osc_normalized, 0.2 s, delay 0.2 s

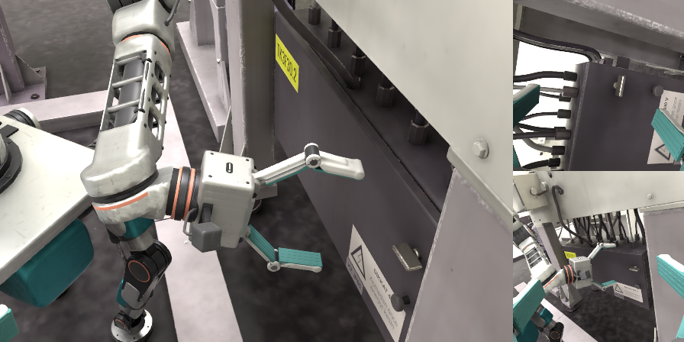R 580 -221 784, -1 100 -7, 100 1 -4, 144. L 608 131 616, 84 48 -25, -20 -16 -97, 144. Camera 754 -325 1090, -38 66 -64, 87 49 -2

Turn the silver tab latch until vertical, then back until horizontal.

[0.000, 0.000, 0.000, 0.000, 0.000, 0.000, -1.00, 0.000, 0.000, 0.000, 0.000, 0.000, 0.000, -1.00]
